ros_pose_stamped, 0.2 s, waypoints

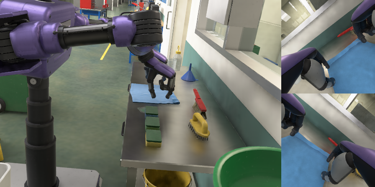R 683 96 908, 4 0 -100, 100 7 4, 32, tips 26 41 217, 27 123 220, 11 76 130, -17 70 116, -37 68 105. L 666 361 908, 4 0 -100, -100 -7 -4, 32, tips 26 -41 218, 26 -123 220, 11 -76 130, -18 -70 116, -38 -68 104. Camera 522 -1350 1462, 3 93 -36, 100 0 9
right_pose: {position: {x: 0.6833, y: 0.0964, z: 0.9081}, orientation: {x: 0.683, y: 0.730, z: 0.014, w: 0.012}}
right_gripper: {position: 0.0318}
right_thumb: {thumb_x: 0.0259, thumb_y: 0.0413, thumb_z: 0.2175}
right_index: {index_x: 0.0265, index_y: 0.1226, index_z: 0.2197}
right_middle: {middle_x: 0.0113, middle_y: 0.0759, middle_z: 0.1301}
right_ring: {ring_x: -0.0172, ring_y: 0.0702, ring_z: 0.1157}
right_little: {little_x: -0.0374, little_y: 0.0681, little_z: 0.1045}
left_pose: {position: {x: 0.6662, y: 0.3615, z: 0.9084}, orientation: {x: -0.730, y: 0.683, z: -0.014, w: 0.013}}
left_gripper: {position: 0.0316}
left_thumb: {thumb_x: 0.0265, thumb_y: -0.0414, thumb_z: 0.2178}
left_index: {index_x: 0.0263, index_y: -0.1228, index_z: 0.2196}
left_middle: {middle_x: 0.0111, middle_y: -0.0757, middle_z: 0.1300}
left_ring: {ring_x: -0.0175, ring_y: -0.0703, ring_z: 0.1157}
left_little: {little_x: -0.0376, little_y: -0.0682, little_z: 0.1044}

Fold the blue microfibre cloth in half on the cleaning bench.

right_pose: {position: {x: 0.6814, y: 0.0938, z: 0.8952}, orientation: {x: 0.679, y: 0.734, z: 0.012, w: 0.013}}
right_gripper: {position: 0.0319}
right_index: {index_x: 0.0263, index_y: 0.1223, index_z: 0.2196}
right_middle: {middle_x: 0.0112, middle_y: 0.0760, middle_z: 0.1304}
right_ring: {ring_x: -0.0173, ring_y: 0.0702, ring_z: 0.1158}
right_little: {little_x: -0.0370, little_y: 0.0681, little_z: 0.1045}
left_pose: {position: {x: 0.6642, y: 0.3601, z: 0.8963}, orientation: {x: -0.751, y: 0.660, z: -0.013, w: 0.013}}
left_thumb: {thumb_x: 0.0267, thumb_y: -0.0421, thumb_z: 0.2182}
left_index: {index_x: 0.0260, index_y: -0.1219, index_z: 0.2195}
left_middle: {middle_x: 0.0110, middle_y: -0.0764, middle_z: 0.1300}
left_ring: {ring_x: -0.0176, ring_y: -0.0704, ring_z: 0.1161}
left_little: {little_x: -0.0372, little_y: -0.0682, little_z: 0.1044}
